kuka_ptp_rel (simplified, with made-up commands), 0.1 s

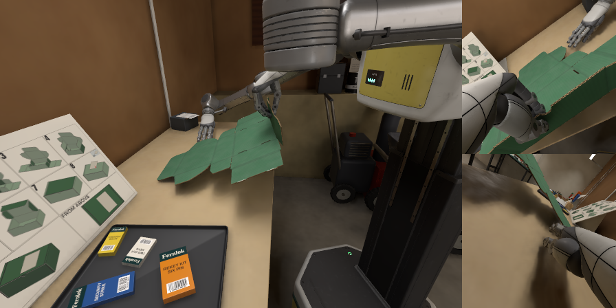R joints 34 55 -38 23 -54 88 59, 579 -539 830, 6 21 -98, 25 94 22, 39, tips 31 105 101, 29 155 104, 5 166 110, -19 156 105. L joints 88 15 -77 128 63 -98 113, 395 -157 1068, -20 5 -98, -94 25 21, 0, tips 17 -42 134, 25 -56 136, 7 -56 135, -11 -55 131. Torso joints 787. Camera 636 527 1263, -14 -89 -43, -98 17 -4

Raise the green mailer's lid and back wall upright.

R: PTP_REL {A1 0.85, A2 -0.66, A3 -0.49, A4 -1.43, A5 -0.17, A6 0.44, A7 -0.58}
R: GRIP(38.9)
L: PTP_REL {A1 0.07, A2 0.09, A3 0.45, A4 -0.20, A5 0.50, A6 0.00, A7 -0.15}
L: GRIP(0.2)
